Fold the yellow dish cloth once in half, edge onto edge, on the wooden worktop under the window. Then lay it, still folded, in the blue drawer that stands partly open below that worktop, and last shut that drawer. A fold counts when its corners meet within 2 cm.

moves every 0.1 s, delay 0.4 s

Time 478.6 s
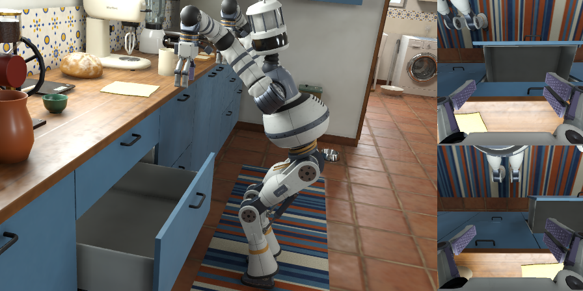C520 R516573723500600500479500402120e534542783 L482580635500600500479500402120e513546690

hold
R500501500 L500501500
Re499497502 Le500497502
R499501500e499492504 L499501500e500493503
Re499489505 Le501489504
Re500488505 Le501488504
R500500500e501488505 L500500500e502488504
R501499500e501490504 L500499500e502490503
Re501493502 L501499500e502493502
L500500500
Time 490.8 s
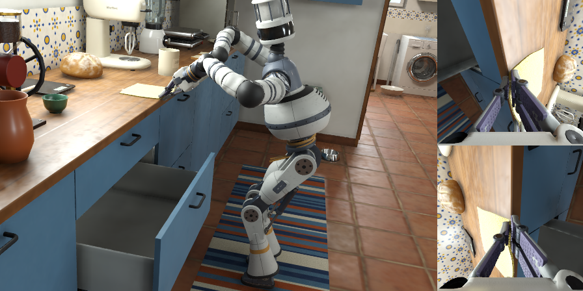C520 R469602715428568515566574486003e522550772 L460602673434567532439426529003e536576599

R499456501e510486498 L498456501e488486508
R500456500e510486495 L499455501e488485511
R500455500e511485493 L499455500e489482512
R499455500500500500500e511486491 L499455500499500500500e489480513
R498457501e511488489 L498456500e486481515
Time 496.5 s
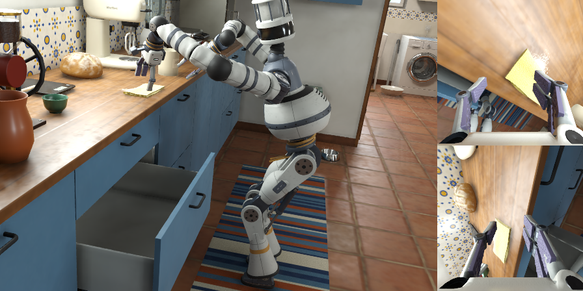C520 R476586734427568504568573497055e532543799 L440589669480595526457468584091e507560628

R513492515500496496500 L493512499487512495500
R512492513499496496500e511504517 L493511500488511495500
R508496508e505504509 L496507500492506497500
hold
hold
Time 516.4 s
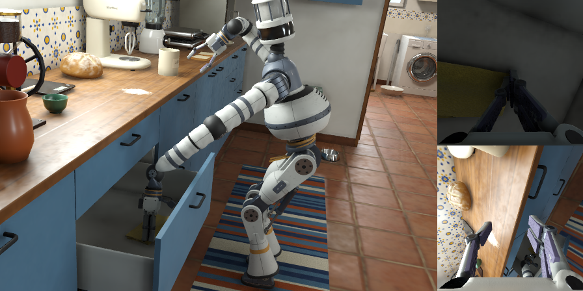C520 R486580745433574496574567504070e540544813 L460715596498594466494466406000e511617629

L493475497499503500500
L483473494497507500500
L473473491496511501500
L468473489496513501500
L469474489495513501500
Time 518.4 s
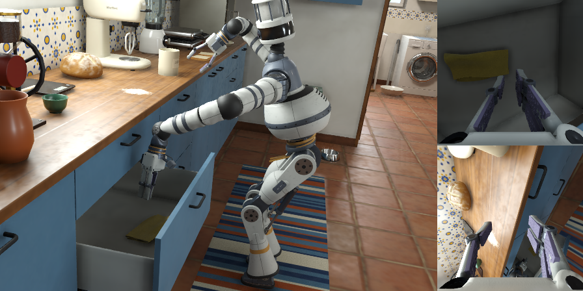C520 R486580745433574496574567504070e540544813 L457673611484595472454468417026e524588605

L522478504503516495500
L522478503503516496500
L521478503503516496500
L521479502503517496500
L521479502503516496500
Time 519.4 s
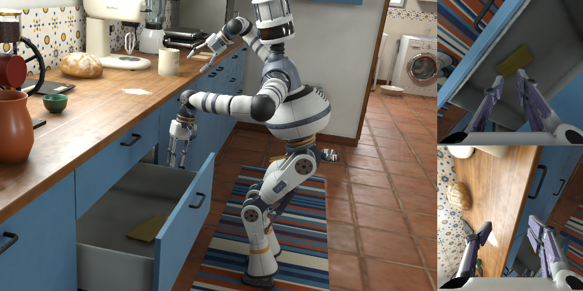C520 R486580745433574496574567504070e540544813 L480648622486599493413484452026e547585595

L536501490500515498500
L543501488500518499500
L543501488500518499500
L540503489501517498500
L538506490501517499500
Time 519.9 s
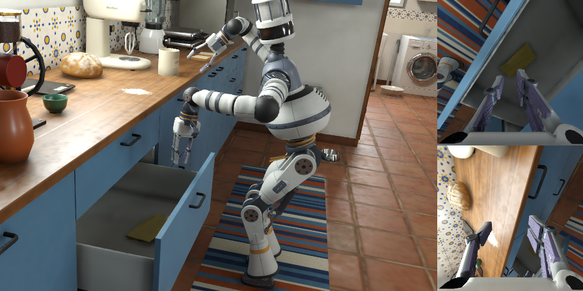C520 R486580746433574496574567504070e540544813 L484646621488599495409487460026e552586594

L529513494501517503500
L518520498501516506500
L510525502501514508500
L506528503501513510500
L502528504502513512500
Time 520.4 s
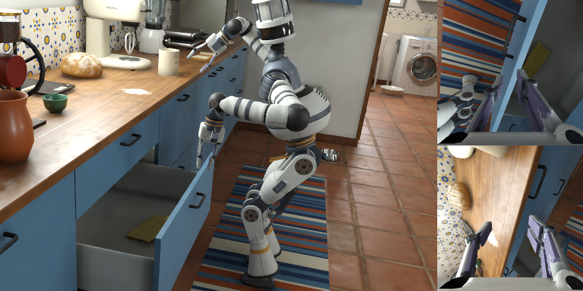C520 R486580745433574496574567504070e540544813 L506647616487599499401487491026e578591595

L499526505502511513500
L494520505502506512500
L488512505503502510500
L484506505502499506500
L480502505501499504500
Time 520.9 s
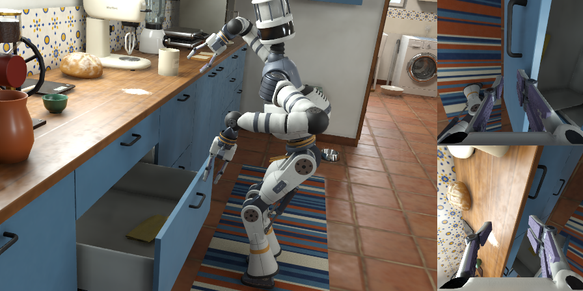C520 R486580745433574496574567504070e540544813 L512661617472596506406471518026e593594600

L471501507501499504500e476510494
L463500509501499504500e467510492
L457500511501500504500e460507491
L455500512502500505500
L454499512502499505500
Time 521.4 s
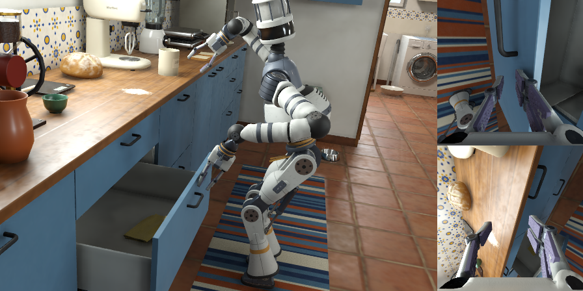C520 R486580745433574496574567504070e540543813 L506668620458590510412457521025e593598601

L454500512501499505500
L454500512501500506500
L455500512501500506500
L455499511501499506500
L456499510501499505500
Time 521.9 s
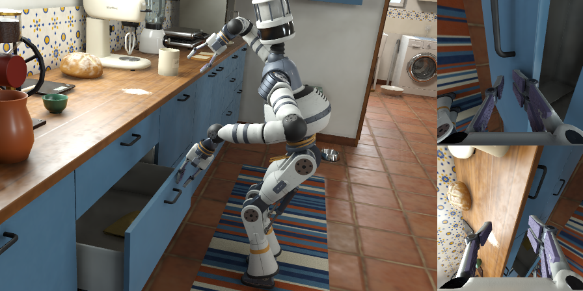C520 R486580745433574496574567504070e540544813 L483668624452587511415451519023e572600595

L462499509501499504500
L470500508501500504500
L479500505501500503500
L485499504
L492499502
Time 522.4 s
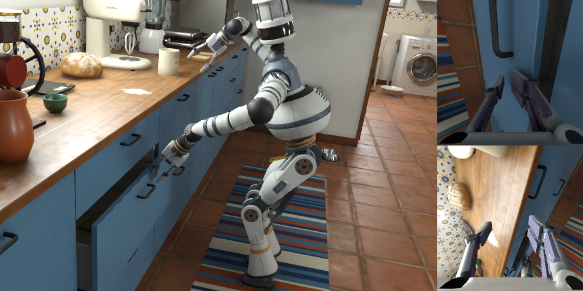C520 R486580745433574496574567504070e540543813 L458669630445583512419444517023e542586597

L498500500500500501500
hold
L500500500
hold
L503499499500500500522
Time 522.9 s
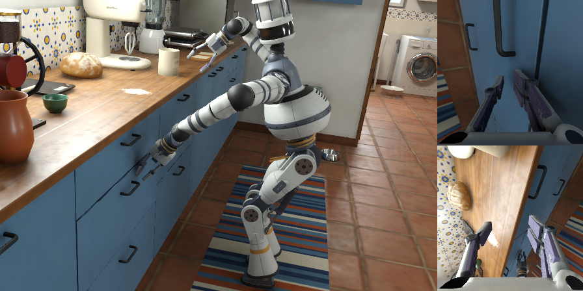C520 R486580746433574496574567504070e540544813 L447669632442580512421440516025e529580603

L520493493
L540489489500500500540
L550487491501500500540e581553477
L548489492501500500535e574549491
L530493491e544525499
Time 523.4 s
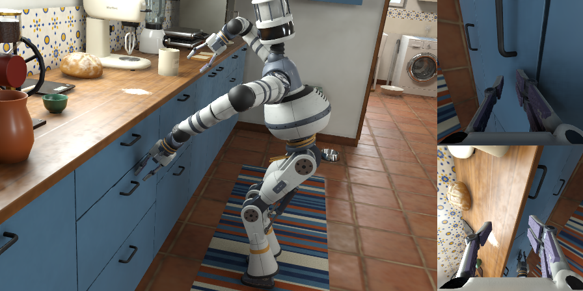C520 R486580745433574496574567504070e540544813 L448668632441580512422440516026e530581602

Le513508501
hold
hold
hold
L501500500
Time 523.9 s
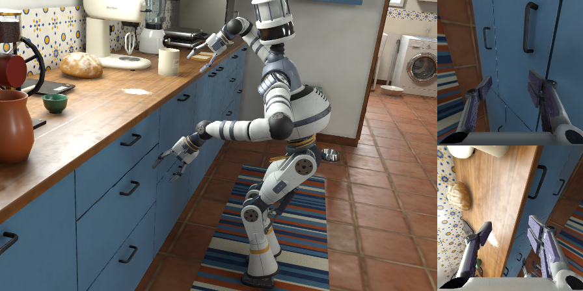C520 R486580746433574496574567504070e540544813 L469662628440579512422439516070e564600595

hold
hold
hold
hold
hold
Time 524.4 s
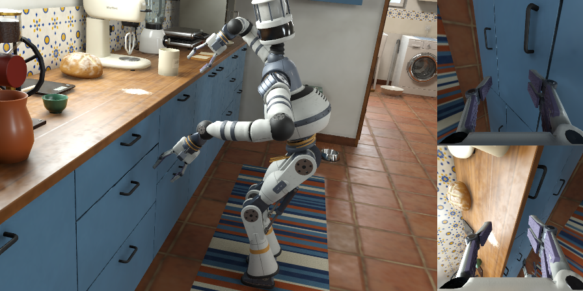C520 R486580745433574496574567504070e540544813 L469662627441580513422440516070e564600595

hold
hold
hold
hold
hold
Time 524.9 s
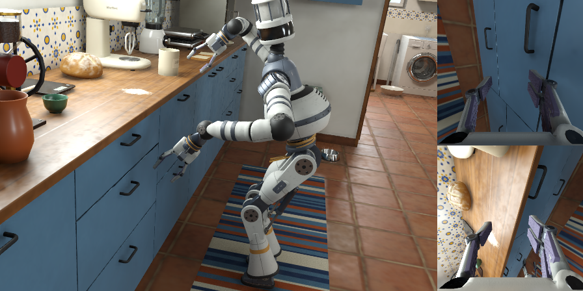C520 R486580745433574496574567504070e540544813 L469662627441580513422440516070e564600595

done
